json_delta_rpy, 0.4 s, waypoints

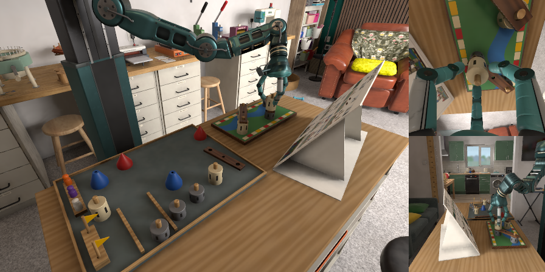R 594 271 106, 0 0 -100, -60 80 0, 49, tips 0 -33 153, 28 16 152, -29 16 152. Base. Camera 829 -546 470, -47 68 -56, 83 56 -2

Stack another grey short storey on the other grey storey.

{"arm": {"position": {"x": 0.2, "y": -28.5, "z": 42.0}, "rotation": {"roll": 2.7, "pitch": -4.9, "yaw": -1.3}, "grip": 0.34, "thumb": {"thumb_x": 0.0, "thumb_y": -0.1, "thumb_z": 0.0}, "index": {"index_x": 0.0, "index_y": 0.3, "index_z": 0.0}, "middle": {"middle_x": -0.7, "middle_y": 0.5, "middle_z": -0.1}}}
